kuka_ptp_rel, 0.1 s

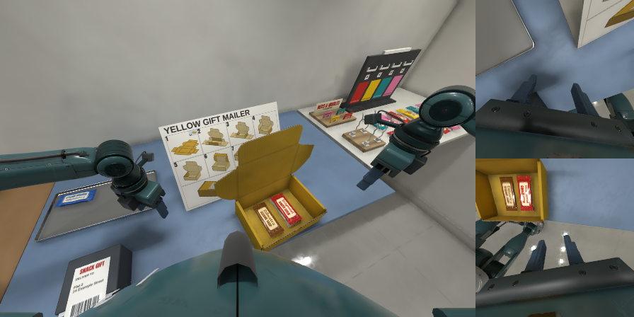R joints 89 79 -87 116 97 -87 -2, 380 -332 213, 0 14 -99, 64 -76 -11, 36. L joints 87 63 -105 125 79 -76 45, 356 246 109, 0 -1 -100, -30 -95 1, 68. Torso joints 412. Base. Head 0 45. Camera 111 0 562, 71 0 -71, 0 -100 0

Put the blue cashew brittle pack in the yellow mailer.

L: PTP_REL {A1 -0.14, A2 3.01, A3 0.26, A4 -2.85, A5 0.81, A6 0.58, A7 -9.91}
